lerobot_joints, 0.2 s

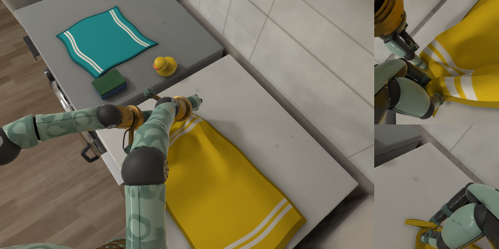R joints 117 -13 -7 66 -35 -26 87, 566 -182 37, 11 9 -99, 71 -71 1, 0, tips 12 24 103, 15 34 102, 5 38 53. L joints 93 -2 72 60 91 35 -159, 489 -106 31, 0 -9 -100, -69 72 -7, 0, tips 14 -46 99, 14 -56 105, 5 -38 54. Torso joints 658. Camera 191 -200 710, 44 2 -90, 15 -99 6
{"right_j1.pos": 116.7, "right_j2.pos": -12.9, "right_j3.pos": -7.2, "right_j4.pos": 65.9, "right_j5.pos": -34.8, "right_j6.pos": -26.3, "right_j7.pos": 87.3, "right_grip.pos": 0, "right_thumb_x.pos": 11.7, "right_thumb_y.pos": 24.2, "right_thumb_z.pos": 103.5, "right_index_x.pos": 15.5, "right_index_y.pos": 34.4, "right_index_z.pos": 102.4, "right_middle_x.pos": 5.3, "right_middle_y.pos": 37.7, "right_middle_z.pos": 52.8, "left_j1.pos": 92.7, "left_j2.pos": -1.8, "left_j3.pos": 72.1, "left_j4.pos": 59.7, "left_j5.pos": 90.9, "left_j6.pos": 35.3, "left_j7.pos": -159.2, "left_grip.pos": 0, "left_thumb_x.pos": 13.6, "left_thumb_y.pos": -45.6, "left_thumb_z.pos": 98.6, "left_index_x.pos": 13.8, "left_index_y.pos": -55.7, "left_index_z.pos": 105.3, "left_middle_x.pos": 5.0, "left_middle_y.pos": -37.9, "left_middle_z.pos": 53.8, "t1.pos": 658.0}

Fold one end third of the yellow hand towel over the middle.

{"right_j1.pos": 123.4, "right_j2.pos": -12.5, "right_j3.pos": -7.3, "right_j4.pos": 74.0, "right_j5.pos": -34.7, "right_j6.pos": -20.2, "right_j7.pos": 87.6, "right_grip.pos": 0, "right_thumb_x.pos": 17.2, "right_thumb_y.pos": 58.1, "right_thumb_z.pos": 87.5, "right_index_x.pos": 22.6, "right_index_y.pos": 6.9, "right_index_z.pos": 80.1, "right_middle_x.pos": 5.3, "right_middle_y.pos": 37.7, "right_middle_z.pos": 52.7, "left_j1.pos": 99.3, "left_j2.pos": 1.6, "left_j3.pos": 69.1, "left_j4.pos": 70.7, "left_j5.pos": 82.4, "left_j6.pos": 32.7, "left_j7.pos": -149.0, "left_grip.pos": 0, "left_thumb_x.pos": 17.2, "left_thumb_y.pos": -64.5, "left_thumb_z.pos": 86.6, "left_index_x.pos": 18.7, "left_index_y.pos": -23.3, "left_index_z.pos": 88.0, "left_middle_x.pos": 5.0, "left_middle_y.pos": -37.7, "left_middle_z.pos": 52.9, "t1.pos": 658.3}
